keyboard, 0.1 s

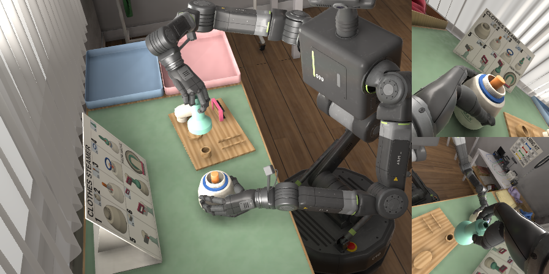R -116 939 1146, 0 100 0, 69 0 -72, 34, tips 15 23 124, 24 72 125, 6 71 125, -10 42 58, -22 41 53. L -74 1131 961, -66 25 71, 73 1 68, 96, tips 15 19 120, 21 -98 127, 4 -100 126, -12 -102 122, -28 -97 106. Base. Camera 1192, -6 68 73, 100 9 0

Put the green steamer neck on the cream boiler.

R> d4 r2 s15 q1 x15 thumb 0 -1 0 L> x7
